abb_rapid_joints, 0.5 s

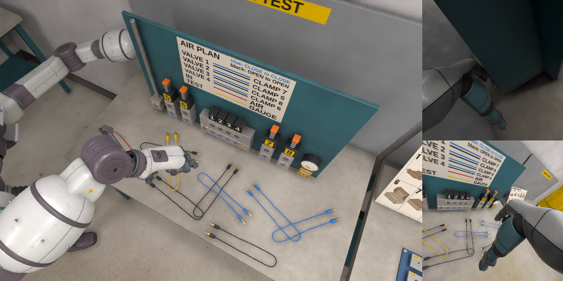R joints 12 135 46 88 111 -68 31, 799 -327 1218, 0 0 -100, 100 0 0, 83, tips 21 -14 152, 22 125 154, 8 54 93. L joints 118 46 -65 75 79 -75 -24, 936 337 854, 3 25 -97, -69 71 16, 119, tips 22 13 152, 30 -129 154, 6 -130 155. Torso joints 229. Base. Camera 833 -643 1949, 13 45 -88, 95 -32 -3
T_ROB_R: MoveAbsJ [12.0,134.7,46.1,87.6,110.7,-67.5,31.1], vmax, fine, tool0;
T_ROB_R: g_MoveTo 83.3;
T_ROB_R: Set_thumb [21.4,-13.8,151.9];
T_ROB_R: Set_index [21.9,125.4,154.1];
T_ROB_R: Set_middle [8.0,54.4,93.0];
T_ROB_L: MoveAbsJ [118.1,46.1,-64.7,75.2,78.7,-75.0,-24.4], vmax, fine, tool0;
T_ROB_L: g_MoveTo 119.0;
T_ROB_L: Set_thumb [21.8,13.4,152.0];
T_ROB_L: Set_index [29.8,-128.5,154.0];
T_ROB_L: Set_middle [5.7,-130.1,154.6];
Set_torso [229.3];
Set_base [0.0,0.0,0.0];

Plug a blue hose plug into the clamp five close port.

T_ROB_R: g_MoveTo 83.6;
T_ROB_R: Set_thumb [21.3,-13.4,152.0];
T_ROB_R: Set_index [21.8,129.5,152.5];
T_ROB_R: Set_middle [8.7,54.8,93.6];
T_ROB_L: MoveAbsJ [118.0,43.7,-64.9,73.4,77.5,-74.5,-24.0], vmax, fine, tool0;
T_ROB_L: Set_thumb [21.9,13.7,152.1];
T_ROB_L: Set_index [29.5,-129.4,153.8];
T_ROB_L: Set_middle [5.5,-130.0,154.4];
Set_base [0.0,-0.1,0.0];
